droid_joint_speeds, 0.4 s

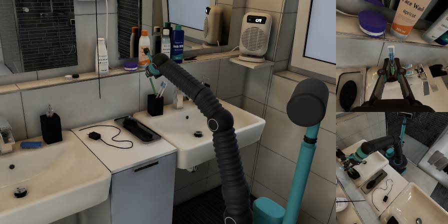R joints 81 15 56 -30 57 9, 70 -678 247, -29 -81 -50, -93 12 34, 10. Torso joints 153. Camera 962 659 749, -56 -73 -41, -81 59 4

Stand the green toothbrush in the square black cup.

[0.05, -0.03, 0.18, 0.03, -0.17, -0.01, 0.94, 0.000]
